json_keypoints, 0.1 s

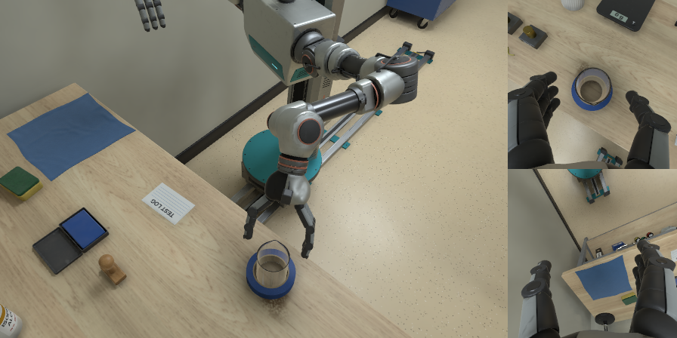R 558 26 285, 0 0 -100, 0 100 0, 126, tips 0 -75 145, 23 74 147, 0 74 147, -23 74 147. L 556 776 126, 44 45 -78, 72 -70 0, 106, tips 0 63 145, 23 -60 147, 0 -61 147, -23 -60 147. Base. Camera 782 1071 787, -32 -56 -76, -87 49 1
{"right": {"points": [557.8, 25.5, 405.3, 557.9, -47.4, 285.2, 557.9, 98.7, 285.4], "thumb": [0.0, -75.3, 145.1], "index": [23.0, 73.6, 146.7], "middle": [0.0, 73.6, 146.7], "ring": [-23.0, 73.6, 146.7]}, "left": {"points": [503.4, 722.2, 219.5, 601.4, 732.4, 126.6, 511.3, 819.9, 126.1], "thumb": [0.0, 62.5, 145.3], "index": [23.0, -60.5, 146.9], "middle": [0.0, -60.7, 147.0], "ring": [-23.0, -60.0, 146.8]}, "base": [0.0, 0.0, 0.000]}

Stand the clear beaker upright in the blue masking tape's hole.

{"right": {"points": [557.6, 25.2, 405.3, 557.7, -47.7, 285.2, 557.8, 98.4, 285.4]}, "left": {"points": [494.7, 712.9, 256.0, 592.7, 722.1, 162.7, 502.1, 810.2, 161.8], "thumb": [0.0, 62.4, 145.4], "index": [23.0, -60.9, 146.9], "middle": [0.0, -61.1, 147.0], "ring": [-23.0, -60.4, 146.8]}, "base": [-0.2, -0.1, 0.000]}
